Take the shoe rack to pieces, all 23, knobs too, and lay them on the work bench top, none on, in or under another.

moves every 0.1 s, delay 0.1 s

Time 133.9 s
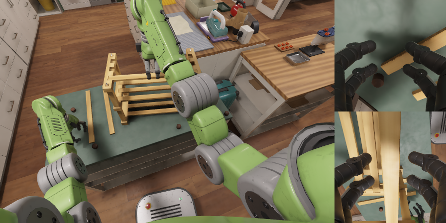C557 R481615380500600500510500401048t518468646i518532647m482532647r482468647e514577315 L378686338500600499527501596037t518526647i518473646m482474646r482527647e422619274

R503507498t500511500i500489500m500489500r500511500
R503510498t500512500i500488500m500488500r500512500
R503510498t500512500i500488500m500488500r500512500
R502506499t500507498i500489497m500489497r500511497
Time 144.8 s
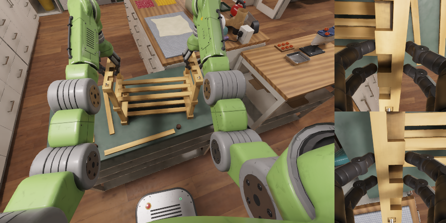C557 R530621399500600500401500490034t518476647i518525647m482525647r482475647e536583325 L430621389500600500400500490034t518524647i518474647m482475647r482525647e438579314

Rt500520492i500472489m500472488r500527489 Lt500480492i500528489m500527489r500473489
Rt500530485i500459478m500459478r500540479 L500500498t500470485i500540478m500540479r500460478
Rt500530485i500458477m500458477r500541478 Lt500470485i500541478m500540478r500459477
Rr500540478 Lr500460478
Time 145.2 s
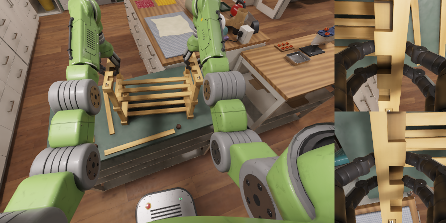C557 R529622399500600500401500490029t518478646i518523646m482523646r482478646e536583325 L430622389500600500400500490029t518522645i518477646m482477645r482522645e438579314

R500498498 L500498497m500540479r500461479
R500494498 L500494497
R500488498 L500488498
R500482498 L500482498
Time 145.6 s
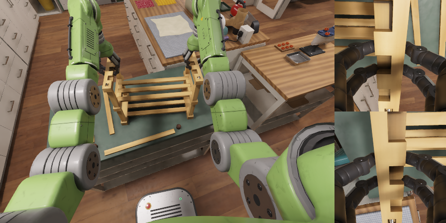C557 R529620399500600500401500490029t518478646i518523646m482523646r482478646e536581325 L430620388500600500401500490029t518522645i518477646m482477645r482522645e438578314

R500478498 L500479497
R500477498 L500477497
R500478498 L500478497
R500486498 L500485498
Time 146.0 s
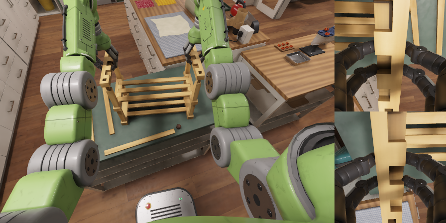C557 R529611399500600500401500490029t518478646i518523646m482523646r482478645e536574325 L430611388500600500400500490029t518522645i518477646m482477645r482522645e438571314

R500494498 L500494498
hold
hold
R487495496500495501500 L488495496500504500500
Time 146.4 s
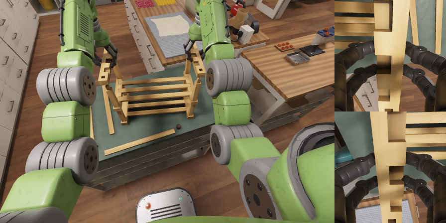C557 R529610399500600500401500489029t518478646i518523646m482523646r482478645e536573325 L430610388500600500400500491029t518522645i518477646m482477645r482522645e438570314

R474492493500489501500 L474492492500508501500
R465492489501485501500 L463492487500513501500
R463496485501482501500 L460497482500516501500e482500492
R465502479501481501500e491500497 L462505476500518501500e483510487
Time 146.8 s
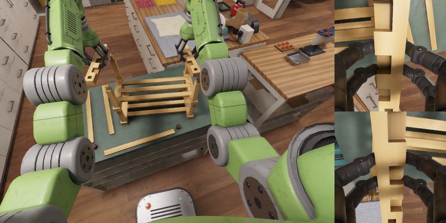C557 R517608396498600501405498470029t518478646i518523646m482523646r482478645e531571323 L417608385499600500400499508029t518522645i518477646m482477645r482522645e431568311

R469508475501481501500 L467514470499518501500
R473515471501481501500 L473522466499517501500
R476520468500480500500 L478527463499517501500
R477525465500480500500 L481531462499516501500
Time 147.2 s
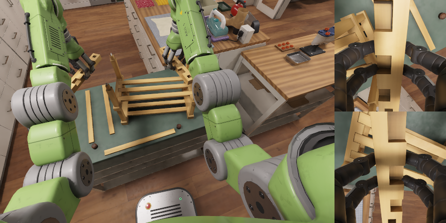C557 R504613385497600501417498444029t518478646i518523646m482523646r482478645e527577313 L404616372498600500406498533029t518522645i518477646m482477645r482522645e427576300

R476529464500481500500 L483532462499515500500
R476533463500481499500 L485534462499513500500
R477535464500481499500 L486535463499513500500
R477537465500482499500 L488536463499513500500
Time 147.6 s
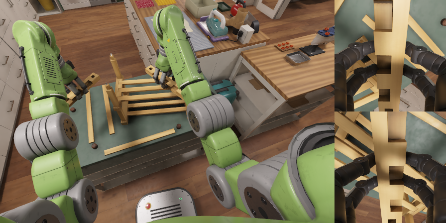C557 R494627370498600501437500423029t518478646i518523646m482523646r482478645e524589301 L397630357498600501415498552029t518522645i518477646m482477645r482522645e427588287

R478538466500482499500 L489536464499512500500
R477540467499482499500 L489536464499511500500
R477540469499482499500 L489536464500511500500
R476541471500483499500 L490536464500512500500
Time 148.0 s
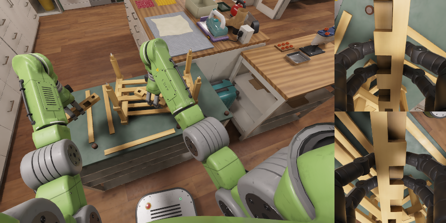C557 R483644357500600501459500409029t518478646i518523646m482523646r482478645e522601292 L392646342498600501425498566029t518522645i518477646m482477645r482522645e428599274

R475541473500483500500 L490536464499512500500
R473542476500482500500 L490536465499511500500
R472543480500481500500 L490537465499511500500
R470543484500481500500 L491538465499511500500
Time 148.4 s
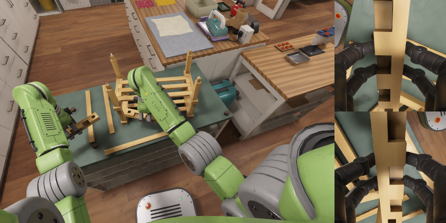C557 R472663347501600500485501401029t518478646i518523646m482523646r482478645e519611287 L387662327499600500437499578029t518522645i518477646m482477645r482522645e430608263

R468542489500481500500 L490538466500512500500
R468540494500481501500 L490538466500512499500
R469537499500481502500 L490538467500513499500
R472533504500481502500 L490537471500515500500
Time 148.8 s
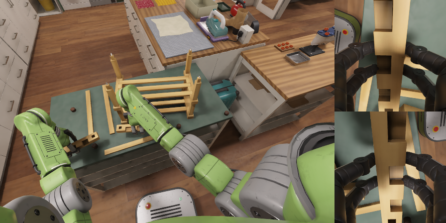C557 R458681344501600500514499401029t518478646i518523646m482523646r482478645e512616289 L382679313500600500453500588029t518522645i518477646m482477645r482522645e433614254

R477530507500482502500 L492537476499515500500
R487528506500487502500 L496534485499510500500
R495527503501493502500 L499528494500504501500
R500520501 L501518499
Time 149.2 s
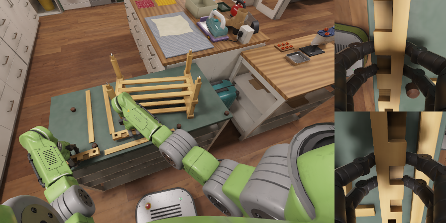C557 R451694346501600499533499406029t518478646i518523646m482523646r482478645e506617293 L380694306500600499467501594029t518522645i518477646m482477645r482522645e434620252

R502511500 L502509500
R502503500 L502503499
hold
hold
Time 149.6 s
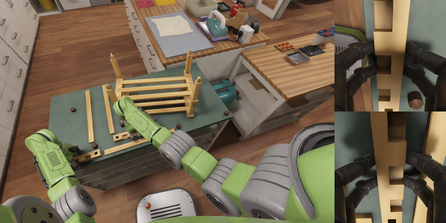C557 R451697346500600500533500406029t518478646i518523646m482523646r482478645e506619293 L380697307500600500467500594029t518522645i518477646m482477645r482522645e433621252

hold
Rt500528486i500458476r500539479 L501499499
L502499500
R502499501
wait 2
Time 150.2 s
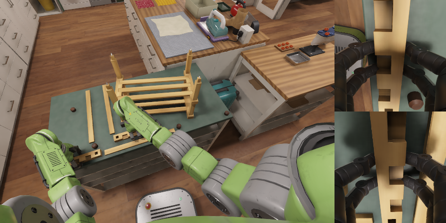C557 R451697346500600500533500406029t518478646i518523646m482523646r482478645e506619294 L380697307500600500467500594029t518522645i518477646m482477645r482522645e433621252

hold
Rt500517494i500475490m500475491r500524491 L501499500t500484494i500525490m500524490r500477491
Rt500502500i500497500m500497500r500503500 Lt500498500i500503500m500503500r500497500
Rt500499500i500501500m500501500r500499500 L501499499t500501500i500499500m500499500r500501500
Rt500499500i500501500m500501500r500499500 Lt500501500i500499500m500499500r500501500
Rt500499499i500501499m500501499r500499499 Lt500501499i500499499m500499499r500501499
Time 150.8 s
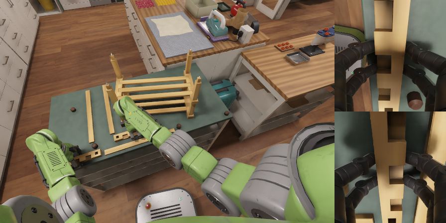C557 R451697346500600500533500406034t518476646i518525647m482525646r482476646e506619294 L380697307500600500467500594034t518524646i518474646m482475646r482524646e433621252

Rt500498499i500501499m500501499r500498499 Lt500502500i500498500m500498500r500502500
Rt500495500i500504500m500504500r500495500 Lt500504500i500497500m500497500r500503500
Lt500503500
Rr500496501 Lt500503500i500498500m500498500r500503500
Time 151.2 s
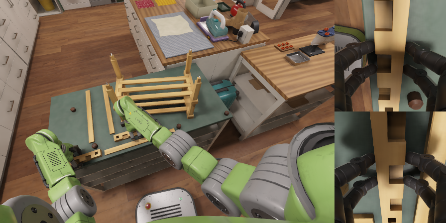C557 R451697347500600500533500406040t518472646i518528646m482528646r482472646e506619294 L380697307500600500467500594039t518527646i518472646m482472646r482527646e433621252

Li500498500m500498500r500503500
Rt500499500 Lt500502501m500498501
Rm500501500
Lr500501501
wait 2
R501489499t500495500i500505500m500505500r500495500 L501487499t500505500i500495501m500496500r500505500
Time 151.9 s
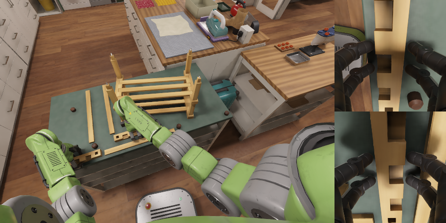C557 R451697347500600500533500406044t518470646i518530646m482530646r482470647e506619294 L380697307500600500467500594044t518530647i518470646m482469647r482531647e433621252

R502479499501499499500 L502475501500501501500
R505473499503497498500 L506470508498505504500i500496500r500504500
R510472498506494496500 L510473516496510507500e504498506
R518473498509492494500 L517476528496513510500
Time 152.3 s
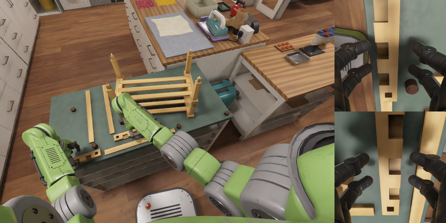C557 R453687347502600505537504407053t518465646i518534646m482535646r482465647e508617291 L382687310494600497474501596054t518535647i518465647m482466647r482535647e435618253

R525477498510491493500 L523479538496515511500
R531479499511490493500 L527479541498516511500
R534479500512490492500 L528478539501516511500
R535479500512490492500 L528478535503516511500e510502506
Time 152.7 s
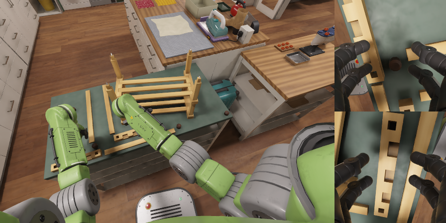C557 R465678347510597522550514415053t518465646i518534646m482535646r482465647e517618281 L391678327477597498496501600054t518535647i518465646m482466647r482535647e438617257

R535479500512490492500 L528478530504516510500e510504502
R535480501512491491500 L527478524506516510500
R534480502512491491500 L526478520507515510500
R533480502512491491500 L524480515508515510500
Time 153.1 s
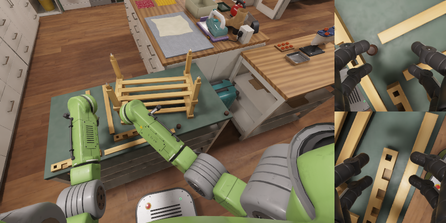C557 R479669348516590540564522426053t518465646i518534646m482535646r482465647e527618272 L402669339463592512519495598054t518535647i518465646m482466647r482535647e442618256

R533480503513491491500e523506479 L523480512508515510500
R532481503513492491500 L522481508509514510500
R531481504513492491500 L521480506509514510500
R530481504513492491500 L520481503510514510500
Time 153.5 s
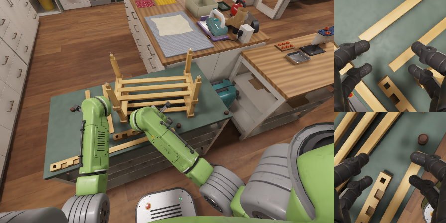C557 R493659350519579558575526439053t518465646i518534646m482535646r482465647e537619263 L411659344454583532541488590054t518535647i518465646m482466647r482535647e445619248

R529482504513492490500 L519482502510513510500
R528482504513493490500 L518483500510512510500
R527482505513493491500 L517483500511512511500
R526483505513493491500 L517484499511512511500
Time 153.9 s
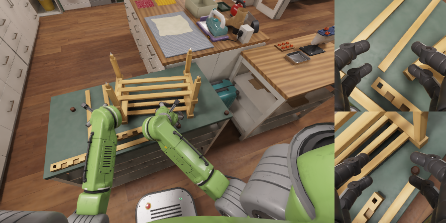C556 R505651353521565573585525453053t518465646i518534646m482535646r482465647e546620254 L419651345451569552559483579054t518535647i518465646m482466647r482535647e445621237

R525483504513494490500 L517484498511512511500
R525484504514494490500 L516484499511512511500
R524484505514494491500 L516485499511511512500
R523486506514495490500 L515486500512510512500
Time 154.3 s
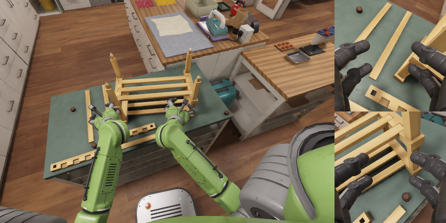C556 R515643356521546586592520466053t518465646i518534646m482535646r482465647e554620246 L426644345451552570574483564054t518535647i518465646m482466647r482535647e443623226

R522486506514496490500 L515487501512510512500
R520487506514496490500e506501490 L515488503512510513500e493525488
R519487507513496490500 L514488505512509513500
R519489508514496490500 L513488509512508513500
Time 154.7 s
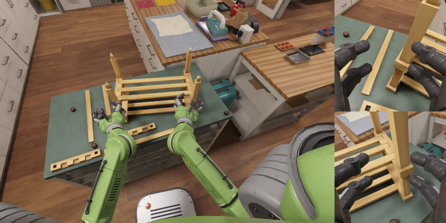C556 R524637359521526594596512475053t518465646i518534646m482535646r482465647e557621239 L432637347455529584586487550054t518535647i518465646m482466647r482535647e440630221

R518490508514496490500 L512490510512508514500
R514492510514497490500 L510492513513508514500
R511495511513498490500 L506495515512507513500
R507499512509499493500 L501498516508505509500
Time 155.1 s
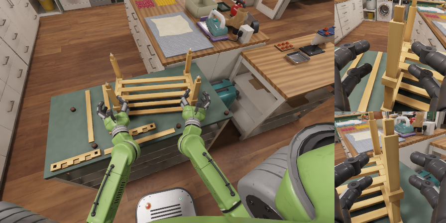C556 R530633364518502598598501482053t518465646i518534646m482535646r482465647e555625235 L437633354462503592592498538054t518535647i518465646m482466647r482535647e440634221

R504500511 L498500514504503505500
R502499507 L497500507
hold
R500499499
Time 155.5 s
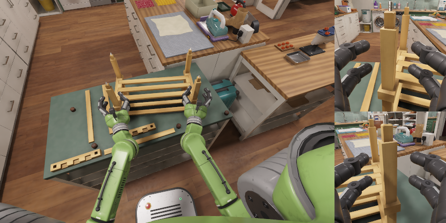C557 R531633366518500598598500482053t518465646i518534646m482535646r482465647e553627235 L436633356463500593593500537054t518535647i518465646m482466647r482535647e442636223

L500499499
hold
hold
R499501500 L499500500
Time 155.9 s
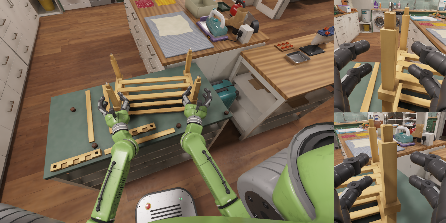C556 R531633366518500598598500482053t518465646i518534646m482535646r482465647e553627236 L436633357463500593593500537054t518535647i518465646m482466647r482535647e442636223

R498501500 L499500501
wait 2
L500499499
hold
R501500503t500505500i500495500m500495500r500505500 L498499503t500494500i500505500m500506500r500494500e501495503
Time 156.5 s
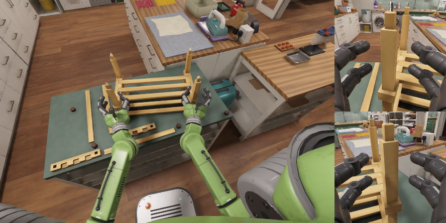C556 R531633367518500598598500482053t518465646i518534646m482535646r482465647e553627236 L436633357463500593593500537054t518535647i518465646m482466647r482535647e442636224

R502501509t500511500i500489500m500489500r500511500 L495500509t500489500i500511500m500511500r500489500
R503502514t500511500i500488500m500488500r500512500e492507508 L494500514t500488500i500512500m500512500r500488500e503498506
R503502516t500511500i500489500m500488500r500512500e495507505 L493501516t500488500i500512500m500513500r500487500e504503514
R502499513t500511500i500489500m500489500r500512500e493505508 L495500512t500488500i500512500m500512500r500487500e503502509
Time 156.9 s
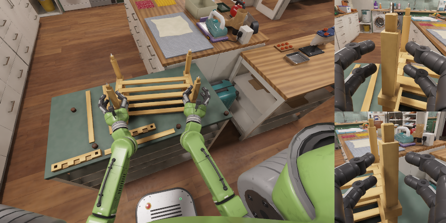C556 R532635372518500598598500482029t518477646i518523646m482523646r482477647e550629239 L433634362463500593593500537029t518522647i518477646m482478647r482523647e443636228

R502499506t500503500i500499500m500498500r500502500 L497499505t500497499i500503499m500504499r500496499
Rt500506497i500489496m500490496r500511496 Lt500491496i500513495m500515494r500486494
Rt500515493i500476489m500477489r500523489 Lt500482491i500526488m500527486r500474487
Rt500523489i500466482m500467483r500534482 Lt500477488i500533483m500534481r500467482
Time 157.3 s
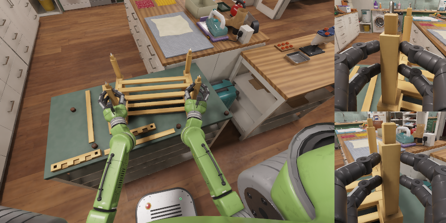C556 R532634373518500598598500482021t518482646i518519646m482518646r482481646e550630240 L433634364463500593593500537020t518518646i518482646m482482646r482518646e444636229

Rt500522490i500468484 Li500531484m500533482
Ri500470485m500470485 Lm500532483
Lt500478490
hold
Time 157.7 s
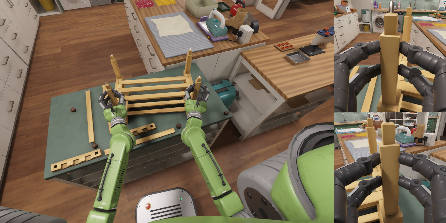C556 R532634373518500598598500482018t518482645i518517645m482517645r482482646e550630240 L433634364463500593593500537018t518517645i518482645m482483646r482517646e444636229

R500499498 L501500498
hold
hold
L500500498500499500500
hold
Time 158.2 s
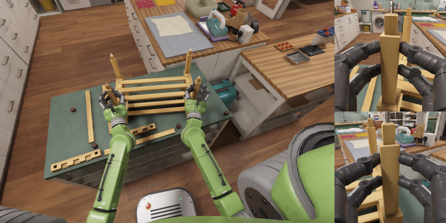C556 R532634373518500598598500482018t518482645i518517645m482517645r482482646e550630240 L433634363463500593593500537018t518517645i518483645m482483646r482517646e444636229

R501499499500499500500 L500499499500501500500
R501497499500495500500 L499497499500505500500
R501494498500492500500 L499494498500507500500
R500488498 L500489498500505500500
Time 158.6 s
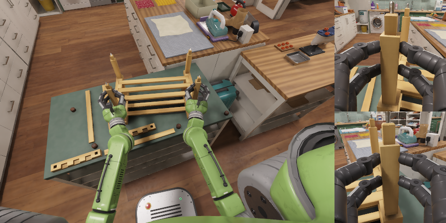C557 R532633373512500599599500488018t518483645i518517645m482517645r482482646e549629238 L433633363468500595595500532018t518517645i518483645m482483646r482517646e444635227

R500484498500498500500e499496497 L501484498
R500482499e500499499 L500482499
R500484499e500501499 L500483499
R500489499 L500489499
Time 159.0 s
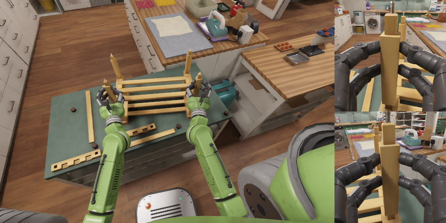C556 R532627373510500600600500490018t518483645i518517645m482517645r482482646e549629237 L433627363470500595595500530018t518517646i518483645m482483645r482517646e444632227

hold
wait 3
L500499500
hold
L500499500
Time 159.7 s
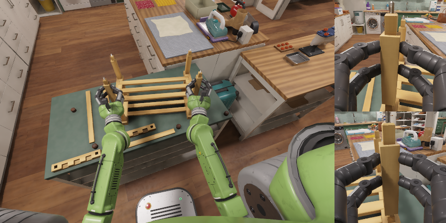C556 R532627373510501599599500490018t518483645i518517645m482517645r482482646e549629237 L433626363470500595595500530018t518517646i518483645m482483645r482517646e444632227

Rt500522489m500471486
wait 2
R500494487496502500500e506496493 L496498502497499500500e501499503
R499489475492504500500e513492486 L493497505494498500500e501500504
R498486466489506500500 L489496508490497500500
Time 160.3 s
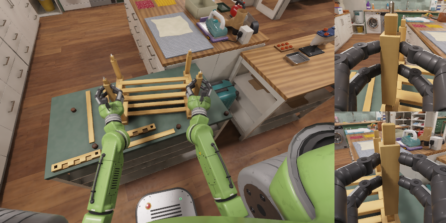C557 R532626370512504599599500488018t518483645i518517645m482517645r482482646e552627234 L432626364469502595595501531018t518517646i518483645m482483645r482517646e445632229

R499486462487507501500e522492491 L487497509487496500500
R500486461487507501500 L485499509485495500500
R500489464487508501500e519500504 L484503508484495500500
R501490465487509501500e515504512 L483505507484496499500
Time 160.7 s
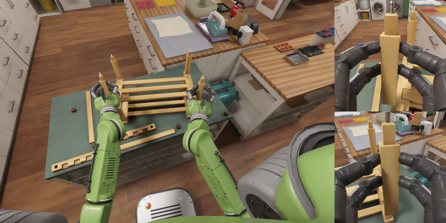C556 R532621354521522595598498479018t518483645i518517645m482517645r482482646e561624232 L426626369463520591593508536018t518517646i518483645m482483645r482517646e445626237

R501491465487509502500e512505516 L482508506484496498500e500492511
R502493464487510502500 L481512505485496498500
R504496463487511503500e504502519 L480515503484496498500
R507499464487512504500e500505518 L479516500484496497500
